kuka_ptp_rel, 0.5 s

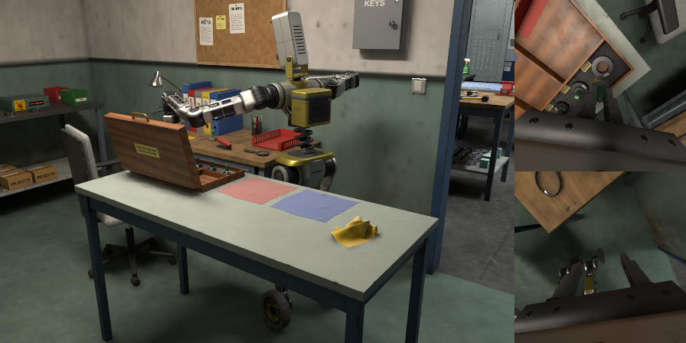R joints 103 73 -103 122 -87 87 -127, 360 -298 172, 1 1 -100, -9 -100 -1, 68. L joints 54 61 -38 74 69 -104 50, 468 478 144, 0 0 -100, 73 -68 0, 13. Torso joints 468. Base. Camera -1657 1439 680, 78 -55 -30, -58 -82 -1

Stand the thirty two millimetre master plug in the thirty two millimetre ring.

L: PTP_REL {A1 0.14, A2 -2.23, A3 -0.90, A4 -5.30, A5 -1.69, A6 2.37, A7 -3.54}
L: GRIP(6.6)
